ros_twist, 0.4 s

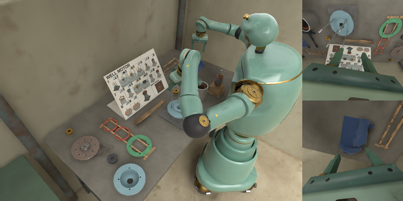R 474 -411 150, 0 0 -100, 96 29 0, 77. L 407 239 303, 31 -15 -94, 42 91 0, 55. Base. Camera 158 962 952, 34 -63 -70, -89 -46 -1

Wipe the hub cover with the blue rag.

right_twist: {linear: {x: 0.001, y: 0.023, z: -0.087}, angular: {x: 0.00, y: 0.00, z: -0.55}}
right_gripper: {position: 0.065}
left_twist: {linear: {x: 0.000, y: 0.000, z: 0.000}, angular: {x: 0.00, y: 0.00, z: 0.00}}
left_gripper: {position: 0.055}
cmd_vel: {linear: {x: 0.000, y: 0.000}, angular: {z: 0.000}}
